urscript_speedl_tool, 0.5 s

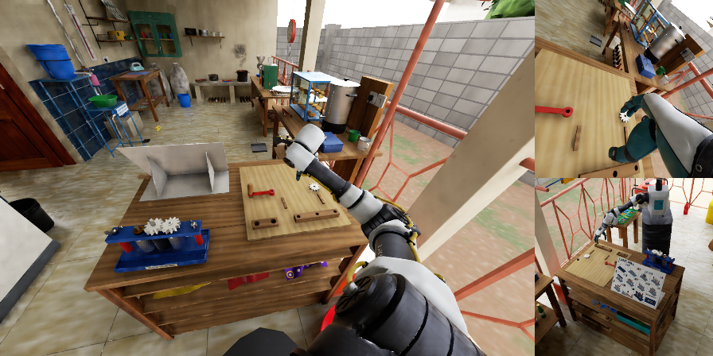R 147 430 595, 0 100 0, 29 0 96, 68, tips 15 5 125, 24 88 126, 6 88 125, -10 40 66, -21 39 59. Base. Head -40 36. Camera 1432, 2 62 79, 100 -3 0

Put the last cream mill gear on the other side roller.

speedl(in_tool([0.001, -0.002, -0.002, 0.00, 0.00, 0.00]), a=5)
rq_move(74)
set_thumb([0.000, 0.000, 0.000])
set_index([0.000, 0.000, 0.000])
set_middle([0.000, 0.000, 0.000])
set_ring([0.000, 0.000, 0.000])
set_little([0.000, 0.000, 0.000])
set_base([0.005, -0.033, -0.149])
set_head([0.00, 0.00])
